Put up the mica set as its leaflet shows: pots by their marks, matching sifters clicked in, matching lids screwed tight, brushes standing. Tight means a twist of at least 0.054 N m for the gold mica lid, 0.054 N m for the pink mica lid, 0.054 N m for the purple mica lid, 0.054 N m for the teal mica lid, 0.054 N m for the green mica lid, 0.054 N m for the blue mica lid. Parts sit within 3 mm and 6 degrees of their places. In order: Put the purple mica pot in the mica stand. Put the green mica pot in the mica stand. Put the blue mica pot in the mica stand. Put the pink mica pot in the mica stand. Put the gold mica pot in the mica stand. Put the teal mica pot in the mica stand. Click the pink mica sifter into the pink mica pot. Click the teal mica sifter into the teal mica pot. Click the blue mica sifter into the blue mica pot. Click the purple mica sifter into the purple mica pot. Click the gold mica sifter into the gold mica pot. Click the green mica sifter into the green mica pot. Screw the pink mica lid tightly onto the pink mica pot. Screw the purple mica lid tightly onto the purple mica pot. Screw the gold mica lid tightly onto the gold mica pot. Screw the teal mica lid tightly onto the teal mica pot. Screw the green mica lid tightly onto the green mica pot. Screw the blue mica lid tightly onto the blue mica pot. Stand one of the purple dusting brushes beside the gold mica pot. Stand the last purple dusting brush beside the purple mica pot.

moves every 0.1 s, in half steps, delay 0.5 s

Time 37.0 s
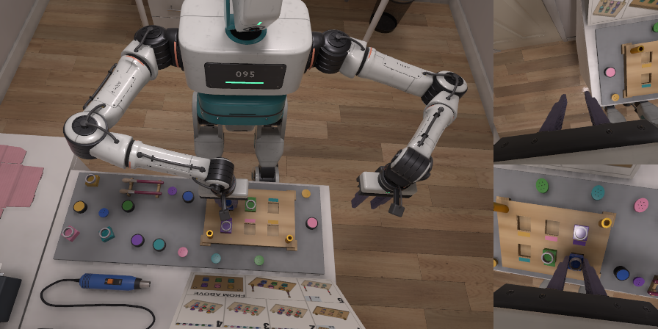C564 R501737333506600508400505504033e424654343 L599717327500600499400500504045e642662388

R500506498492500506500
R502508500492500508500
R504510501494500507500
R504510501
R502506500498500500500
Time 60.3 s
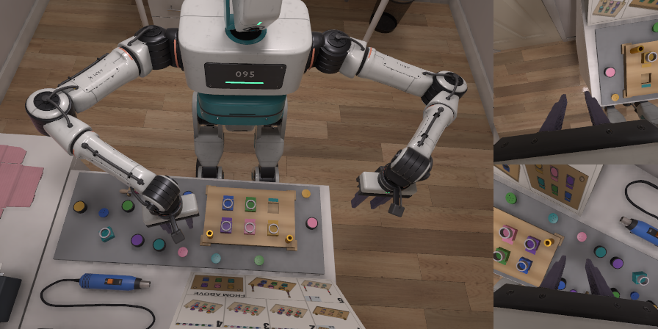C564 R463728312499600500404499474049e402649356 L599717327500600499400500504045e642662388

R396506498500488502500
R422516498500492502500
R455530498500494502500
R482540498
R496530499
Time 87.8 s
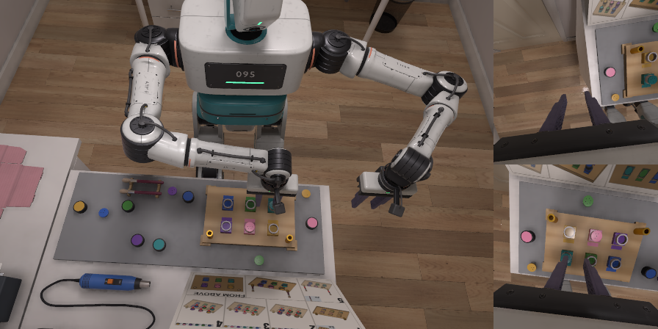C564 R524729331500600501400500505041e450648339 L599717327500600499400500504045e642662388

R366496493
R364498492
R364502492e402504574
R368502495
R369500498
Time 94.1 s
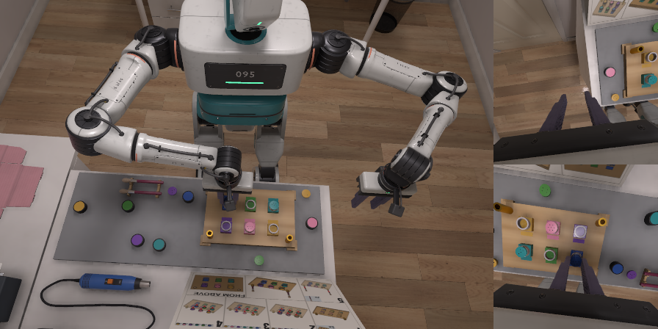C564 R501732334499600501400499505027e428649343 L599717327500600499400500504045e642662388

R498512500
R500512500
R500510500
R498508500500500500515
R498506500500500500510
hold
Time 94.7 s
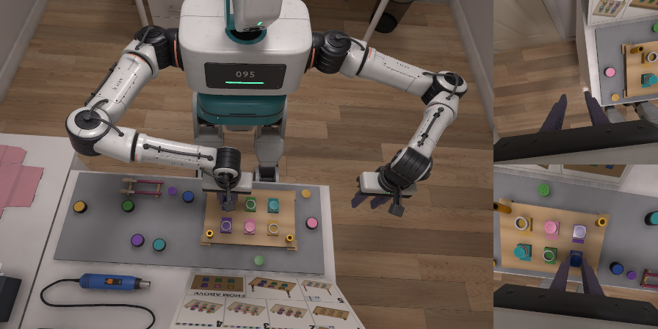C564 R500733334499600501400499505027e428650343 L599717327500600499400500504045e642662388

hold
hold
hold
hold
hold
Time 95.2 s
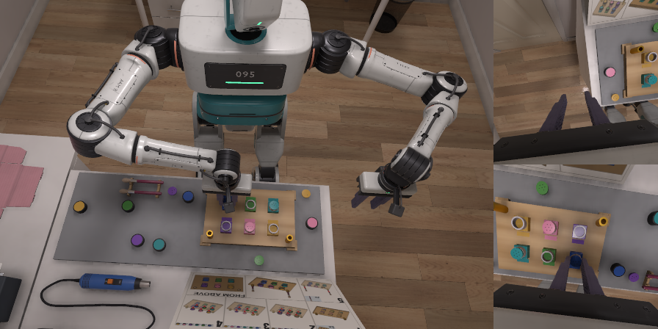C564 R500735334499600501400499505027e428651343 L599717327500600499400500504045e642662388

R500498500
R500492500
R500486498
R500490500
R500494500
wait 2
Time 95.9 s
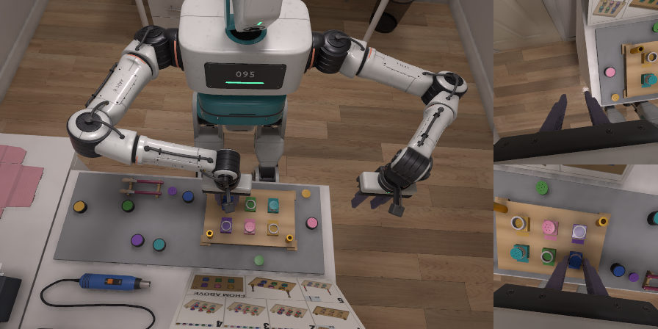C564 R500735334499600501400499505037e427650343 L599717327500600499400500504045e642662388

R500500500500500500476
hold
hold
hold
hold
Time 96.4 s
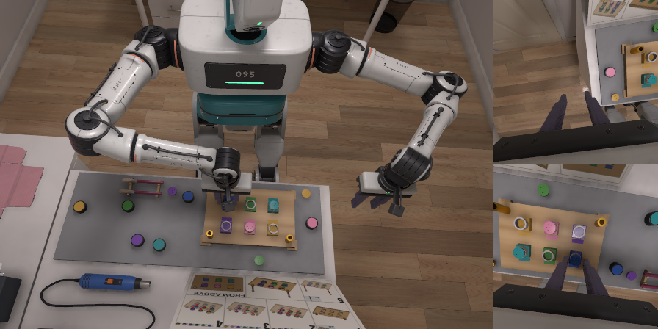C564 R500733334499600501400499505037e427650343 L599717327500600499400500504045e642662388

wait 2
R500506500
R498510500
R498512500
R498508500
R498506500
hold
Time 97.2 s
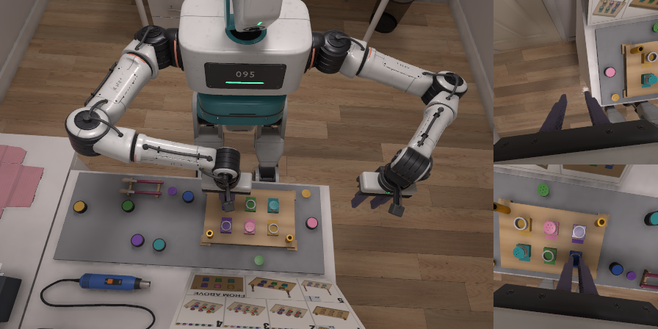C564 R500733334499600501400499505013e427650343 L599717327500600499400500504045e642662388

hold
R500492500
R500480500500500500528
R491472502500492500500
R473474508500478500500
R445486516500452500500e445490522
R416496525500428500500e424496535
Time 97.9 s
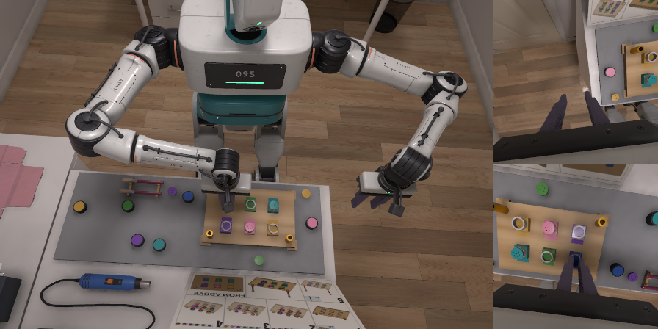C564 R500734334499600501400499505013e427650343 L599717327500600499400500504045e642662388

R394500530500410502500e402506551
R384502530500402502500e392510567
R382506530502400500500e395512580
R387512527501406502500
R411530522501428502500
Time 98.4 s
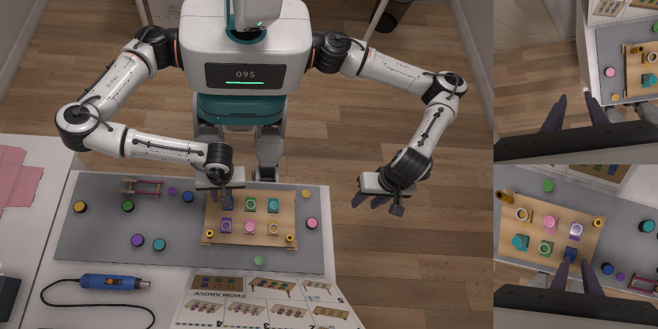C564 R494729336499600501401499486039e420648346 L599717327500600499400500504045e642662388

R441546515501452502500
R472548506500474502500
R492540500500490502500
R498524500
R498508500
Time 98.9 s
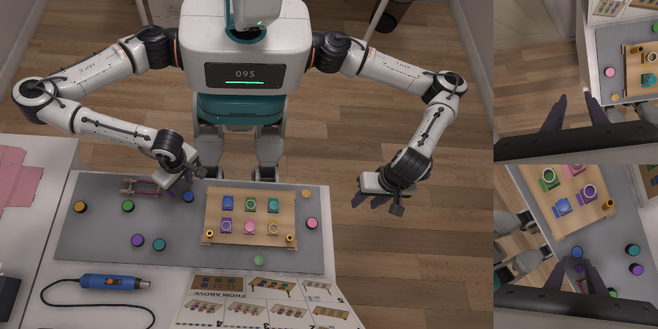C564 R463730343499600500448499415041e392651365 L599717327500600499400500504045e642662388

hold
hold
hold
hold
hold
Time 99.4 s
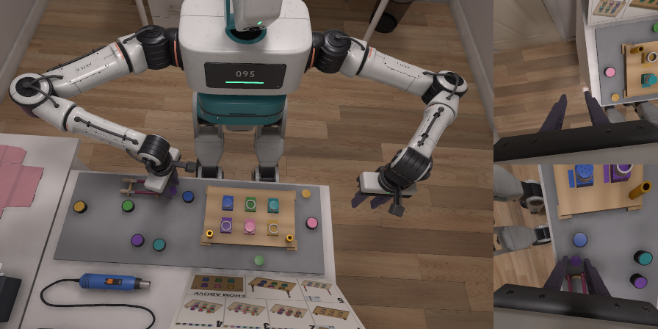C564 R455741345498600500469499405041e387656370 L599717327500600499400500504045e642662388

R498500500500500500497
R498504500500500500496
R498510500500500500509
R500514500
R500512500
R500508500500500500497
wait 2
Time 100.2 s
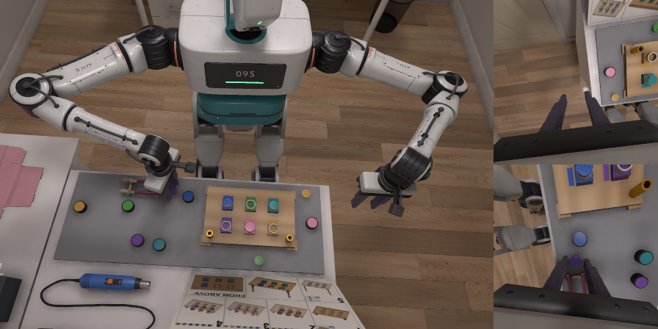C564 R455741345498600500469499405041e387657371 L599717327500600499400500504045e642662388

R500500500500500500497
hold
R500500500500500500497
hold
R500500500500500500497
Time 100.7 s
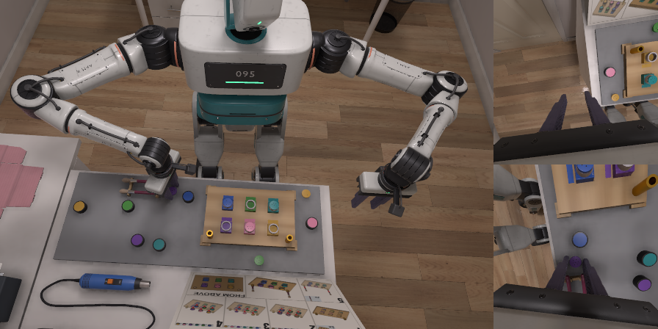C564 R455743345498600500469499405035e387658370 L599717327500600499400500504045e642662388

hold
hold
R500488498500500500490
R503474497500500500490
R519452488500500500490
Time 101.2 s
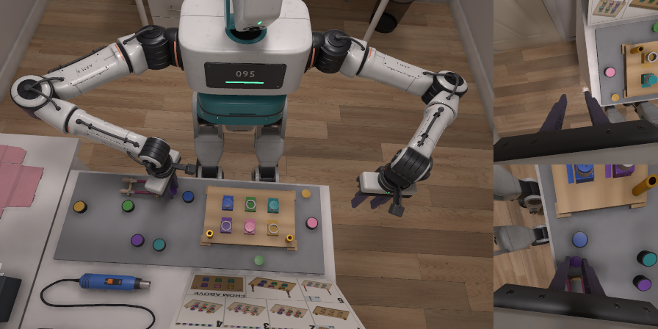C564 R455743345498600500469499405028e387658370 L599717327500600499400500504045e642662388

R539436476e526466469
R565448458500500500500e555466441
R588472439e580476422
R601488429e595488420
R605492428e603494428
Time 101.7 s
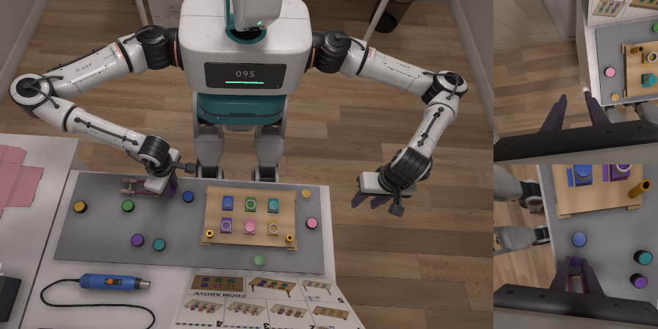C564 R456738344498600499469499405027e388656370 L599717327500600499400500504045e642662388

R604496432e598500441
R599500437e595504453
R580502447e580504467
R559504460
R532508477
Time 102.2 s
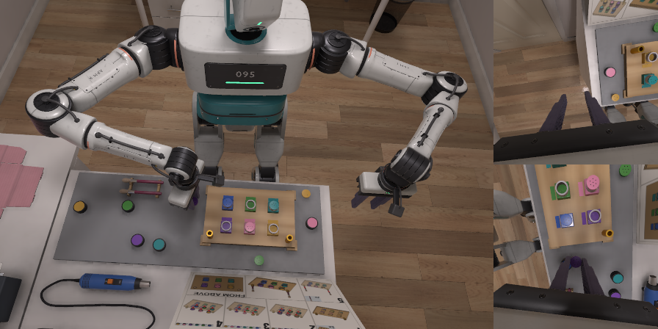C564 R480729328498600500469500405027e410650350 L599717327500600499400500504045e642662388

R511512490
R501510496
R499506498
hold
hold
